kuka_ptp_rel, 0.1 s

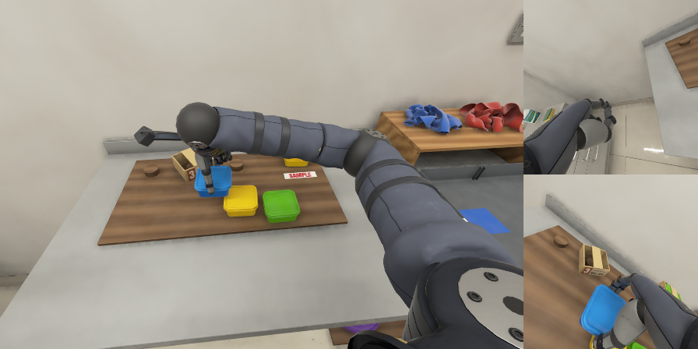R joints 77 41 -69 108 46 -105 84, 571 -207 111, 0 -1 -100, 87 -50 1, 83, tips 14 -3 124, 24 95 125, 6 95 125, -10 43 56, -22 42 51. L joints 74 64 -44 109 70 -95 37, 529 332 215, -3 0 -100, -100 -2 3, 0, tips 33 -78 95, 28 -110 122, 5 -40 64, -10 -37 59, -22 -38 55. Torso joints 599. Base. Head -34 40. Camera 121 -48 500, 63 -43 -64, -56 -83 0

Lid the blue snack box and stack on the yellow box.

R: PTP_REL {A1 -0.63, A2 3.54, A3 1.21, A4 1.86, A5 0.96, A6 0.75, A7 -1.16}
R: GRIP(68.3)
L: PTP_REL {A1 0.01, A2 -0.03, A3 -0.01, A4 -0.07, A5 -0.01, A6 0.00, A7 -0.04}
